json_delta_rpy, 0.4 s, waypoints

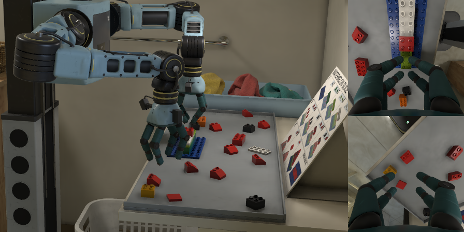R 361 -340 100, 0 0 -100, 64 77 1, 42, tips 18 -30 131, 19 29 131, -19 30 131, -19 -29 131. L 383 48 92, 0 0 -100, -100 2 0, 9, tips 18 12 131, 19 -13 131, -19 -12 130, -19 12 131. Base. Camera 552 -1675 559, -12 96 -26, 99 13 3

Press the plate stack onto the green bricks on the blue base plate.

{"right": {"position": {"x": -0.4, "y": -0.1, "z": 0.0}, "rotation": {"roll": -0.1, "pitch": 0.2, "yaw": -0.3}, "thumb": {"thumb_x": 0.0, "thumb_y": -0.4, "thumb_z": -0.1}, "index": {"index_x": 0.0, "index_y": 0.8, "index_z": 0.0}, "middle": {"middle_x": 0.0, "middle_y": -0.3, "middle_z": 0.0}, "ring": {"ring_x": 0.0, "ring_y": -0.4, "ring_z": -0.1}}, "left": {"position": {"x": 0.2, "y": 5.7, "z": -22.6}, "rotation": {"roll": 0.1, "pitch": 0.4, "yaw": 0.8}, "grip": 0.00, "thumb": {"thumb_x": 0.0, "thumb_y": -14.0, "thumb_z": -5.6}, "index": {"index_x": 0.0, "index_y": 20.0, "index_z": -8.9}, "middle": {"middle_x": 0.0, "middle_y": 19.1, "middle_z": -8.9}, "ring": {"ring_x": 0.0, "ring_y": -20.1, "ring_z": -9.9}}, "base": {"forward": 0.0, "left": -0.5, "turn_left": 0.0}}
